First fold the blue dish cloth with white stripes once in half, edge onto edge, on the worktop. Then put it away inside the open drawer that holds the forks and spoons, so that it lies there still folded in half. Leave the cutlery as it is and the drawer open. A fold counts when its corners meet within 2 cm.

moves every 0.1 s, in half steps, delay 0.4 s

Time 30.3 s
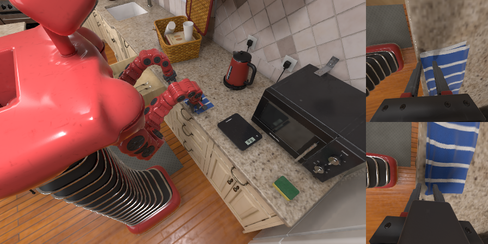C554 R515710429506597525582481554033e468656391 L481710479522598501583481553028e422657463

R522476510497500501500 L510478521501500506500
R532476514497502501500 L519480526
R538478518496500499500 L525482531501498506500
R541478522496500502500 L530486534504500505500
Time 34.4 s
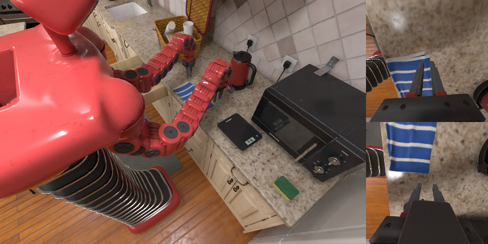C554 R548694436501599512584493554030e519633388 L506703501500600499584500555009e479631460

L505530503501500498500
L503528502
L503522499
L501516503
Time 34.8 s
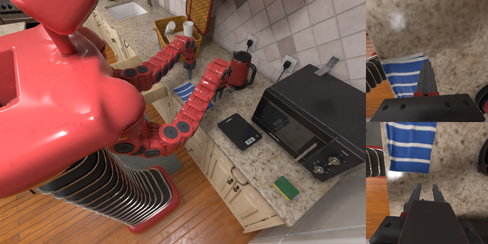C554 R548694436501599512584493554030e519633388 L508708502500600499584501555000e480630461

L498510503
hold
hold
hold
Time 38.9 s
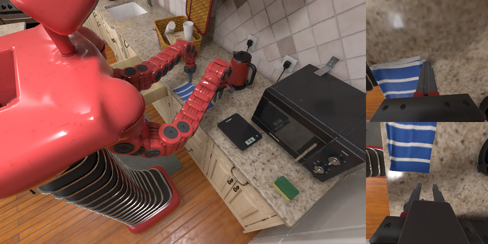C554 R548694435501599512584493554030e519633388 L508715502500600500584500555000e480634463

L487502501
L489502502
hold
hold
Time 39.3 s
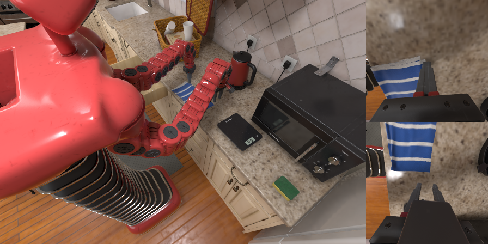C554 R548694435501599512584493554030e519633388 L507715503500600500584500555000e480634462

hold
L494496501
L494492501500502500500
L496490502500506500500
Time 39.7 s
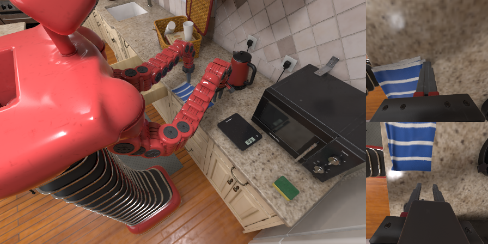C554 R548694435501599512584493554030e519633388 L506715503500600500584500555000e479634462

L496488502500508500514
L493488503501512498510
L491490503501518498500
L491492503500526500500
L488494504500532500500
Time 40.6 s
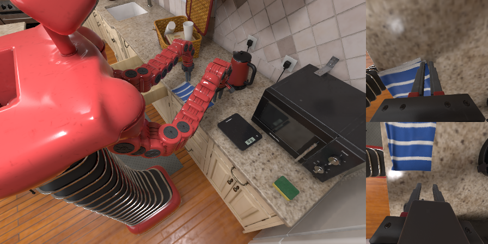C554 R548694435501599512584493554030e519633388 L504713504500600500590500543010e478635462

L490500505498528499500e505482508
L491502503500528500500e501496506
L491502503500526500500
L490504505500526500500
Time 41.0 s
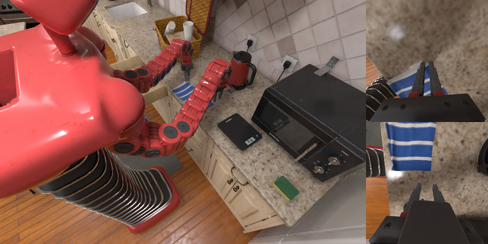C554 R548694436501599512584493554030e519633388 L502713505500600500597500523010e475638463

L490506505500526500500
L492506505500524500500
L493504503500516500500
hold
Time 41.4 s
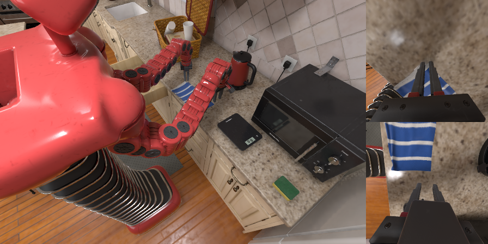C554 R548694436501599512584493554030e519633388 L501713506500600500600500507010e475636464

hold
hold
hold
hold
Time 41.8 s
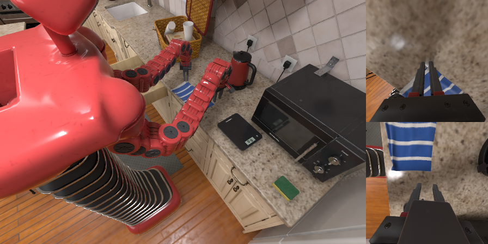C554 R548694436501599512584493554030e519633388 L500714506500600500600500495010e474638465

L498498499
hold
hold
L498500496
L496502495
L495504492
L494504494
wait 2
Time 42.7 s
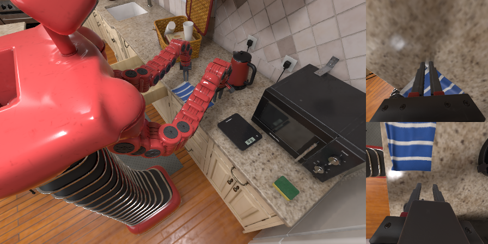C554 R548694436501599512584493554030e519633388 L501714506500600500600500494010e474639465

hold
hold
L498502499
hold
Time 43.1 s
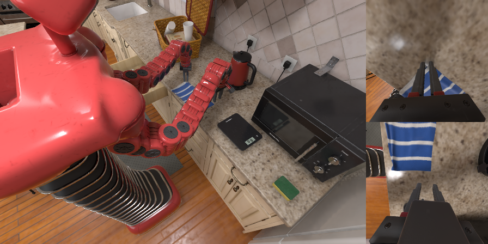C554 R548694436501599512584493554030e519633388 L501715505500600500600500494010e474640464

L496504499
L496504499
hold
hold
hold
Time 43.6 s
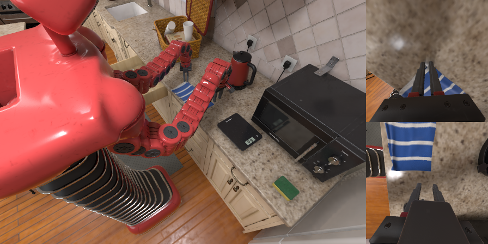C554 R548694436501599512584493554030e519633388 L501715505500600500600500494010e474640464

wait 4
L496504499500500500497
hold
L496504499500500500497
L496502499500500500503
L496502499500500500495
L496504499
hold
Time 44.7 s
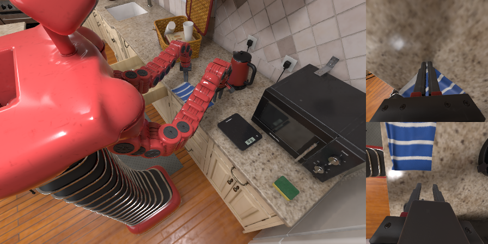C554 R548694435501599512584493554030e519633388 L501715505500600500600500494005e474640464

hold
hold
L497502501
hold
hold
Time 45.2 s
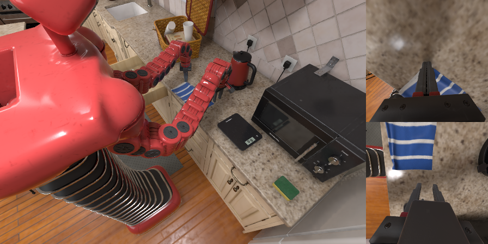C554 R548694435501599512584493554030e519633388 L501715505500600500600500494000e474640464

hold
L497496501
L496494502501502498500
L494490501
L494486501500502500514
L495484497498498499509
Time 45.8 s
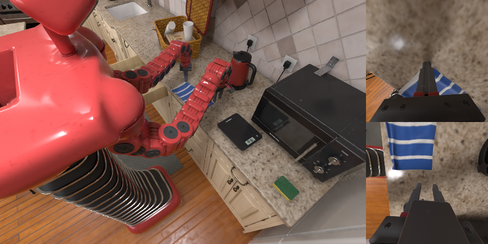C554 R548694436501599512584493554030e519633388 L501715505500600500600500494000e474640464

L496484495498492499520
L494482494500484500500
L494482491500478500520e512474489
L491478492500470500500e513468487
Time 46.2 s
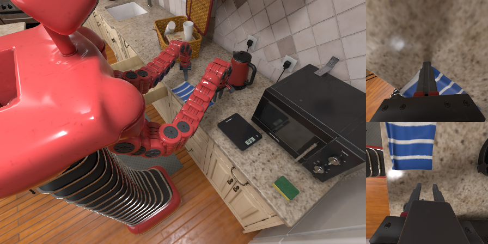C554 R548694436501599512584493554030e519633388 L500714506500600500600500494000e473640464

L490476486500466500508e514466483
L490472486500460500500e512464482
L488476485500458500500e518454480
L489486488499468502500e515460488
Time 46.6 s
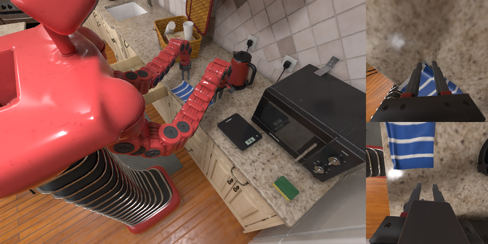C554 R548694436501599512584493554030e519633388 L500711505500600500600500501032e473638463

hold
hold
L494498501500498500500
hold
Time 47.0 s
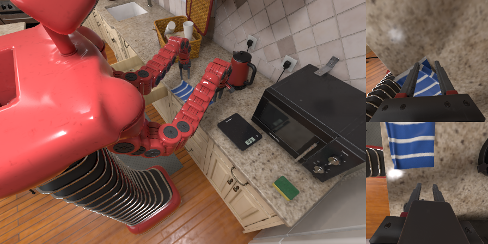C554 R548694436501599512584493555030e519633388 L499707503501600500597499523040e475632459

hold
hold
R496494499 L498494499
R496480499e504482501 L498480499e502484504
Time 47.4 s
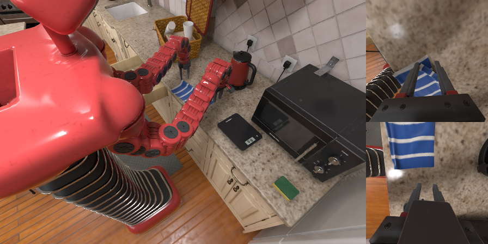C554 R548694436501599512584493554030e519633388 L498706502500600500595500530040e476628458

R496462499e504464501 L497462501e502466504
R497450501e504450501 L496450499e502452504
R497448501e504448501 L496448499e502450504
R497460501e504458501 L496460499e502460504
hold
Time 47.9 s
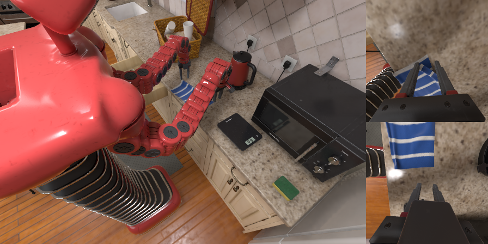C554 R548693435501599511584493555030e519632388 L498705502500600500595500530040e476628458

R496492499 L497492501
hold
hold
hold
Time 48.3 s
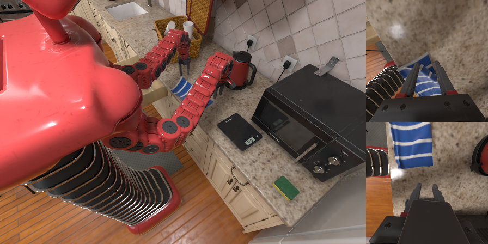C554 R548686436501599512584493554030e519624388 L498698502500600500595500530040e476619458

hold
Le499510504
L497498501e494522506
R497498501 Le487534508
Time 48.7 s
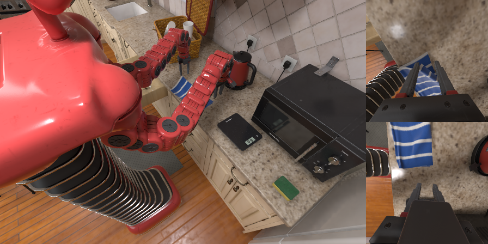C554 R548684436501599512584493555030e519623388 L498696502500600500595500530040e476618458

Le483538511
Le482536512
Le483536515
Le485532516
L494502494498494499500
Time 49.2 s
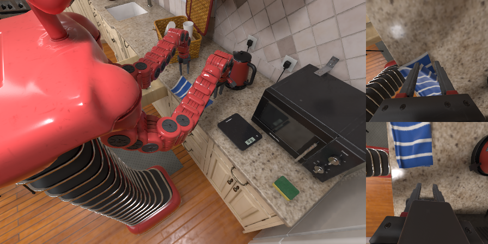C554 R548684435501599512584493554030e519623388 L498696502500600500595500530040e475621459

L494502494498486499500
L493504488498478499500e507494490
L491506485500470500500e511490483
L489508483500464500500e510490480
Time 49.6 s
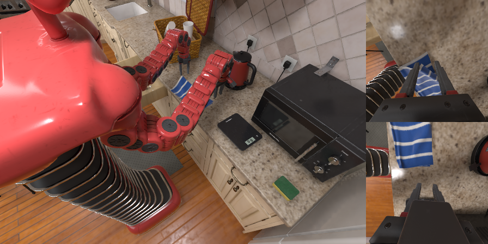C554 R548684436501599512584493554030e519623388 L498696502500600500595500530040e471627460

L489508483500460500500
L486510481500456500500
L482512481500452500500
L485510483500456500500
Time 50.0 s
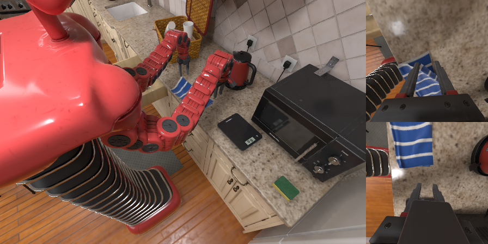C554 R548684436501599512584493554030e519623388 L497697501500600500591500541040e470628459

L487508484500462500500
L489506488500466500500e493514493
L490506489500466500500e471540505
L490508486500464500500e451556516
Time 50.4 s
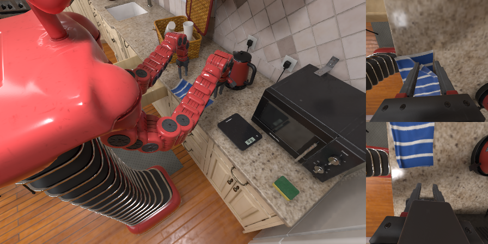C554 R548684436501599512584493555030e519623388 L496699498501600500578500562040e471626455

L486512481499460502500e446554520
L485514479497462501500e455544518
L486514481497464501500e463534516
L488512485498468499500e470526514
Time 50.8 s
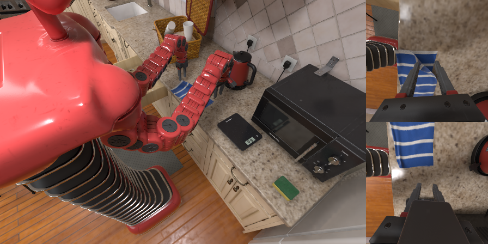C554 R548684435501599512584493554030e519623388 L494700496501600500563499578040e469628453

L490508486498474499500e475518512
L491504492e487512508
Le497506505
hold
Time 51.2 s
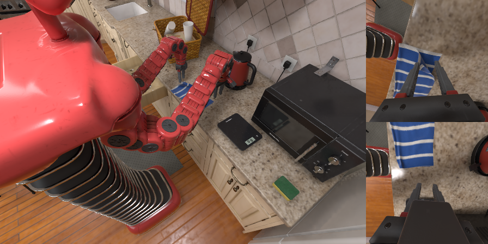C554 R548684436501599511584493555030e519623388 L493702493500600501544499590040e461635455

hold
L497500501500500500500
hold
hold
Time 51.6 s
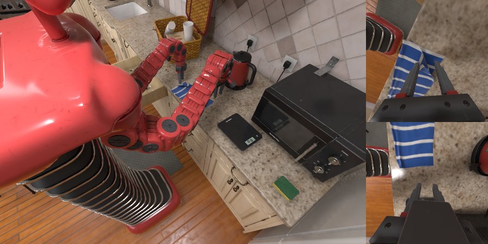C554 R548684436501599512584493554030e519623388 L492703492500600500533500594040e457638456

R490502505501500498495 L499500504499508502500e508506510
R483506511501500498490e498496499 L502500508499516502500e511510517
R475508517503500499500e501490496 L505500515500524500500
R471512522504500501493e503490492 L507500519501526498500
R468512527507500500500e495496497 L507498519501526498500
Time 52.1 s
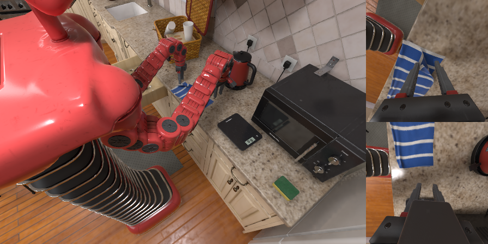C554 R548684436501599512584493554030e519623388 L492703492500600500533500594040e457638457

R461516530509498501495 L508500517500526500500
R456518534509498501500 L505500518500526500500e534486499
R452522540512500500500 L506500516500526500500e537482495
R451524542512500500500 L506500516501524498500e535478494
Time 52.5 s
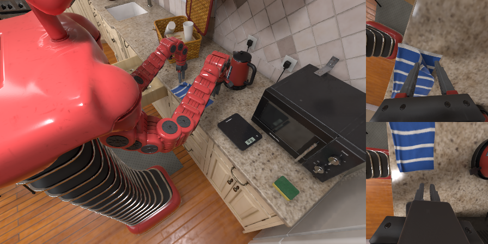C554 R544686439501599513583492554015e518622387 L493704494500600500545500589040e458639459

R450522544512498500490 L505502515500524500500e532480495
R449520548512498500500e465530520 L504502512500524500500e533482497
R449520548512498500500e459540526 L505502515500524500500e531482501
R448524547512500500500e450548529 L505504515501524498500e526484505
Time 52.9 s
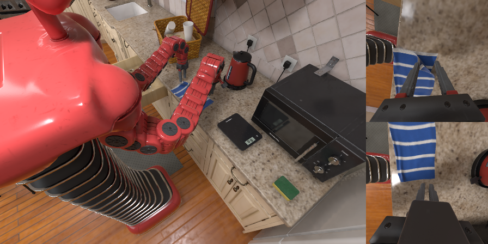C554 R538690445501598518583489554010e515624388 L495704497500600500558501581040e463637459

R444526545512500500500e444550528 L503506517500524500500e521488509
R443528544512498500500e444548528 L506506516501524498500e518490512
R443528544510498499500e448546525 L504506519503524499500e519492515
R449526541510498499500e458538520 L505508518501522498500
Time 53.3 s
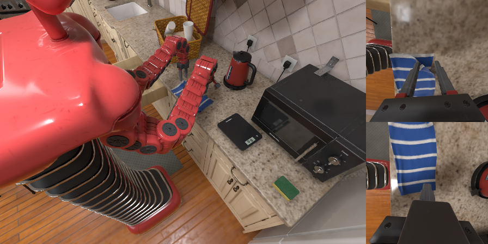C554 R530693453500597525583486554000e509628391 L496705500500600499569501572040e468634459

R450524539510498499500 L506510516500522500500
R456522538510500499500 L506510516500522500500
R459520538510500499500 L505512515500522500500
R461516534509500501500 L505514515501520498500
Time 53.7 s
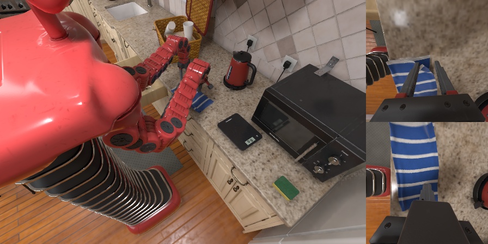C554 R521698460499595531582484554000e499636395 L498706502500600500579500562040e471632461

R465512528507498500500 L505516515501520498500
R470510524507498500500 L503518517501520498500
R476510518 L505516515500518500500
R483506511 L501510510500514500500
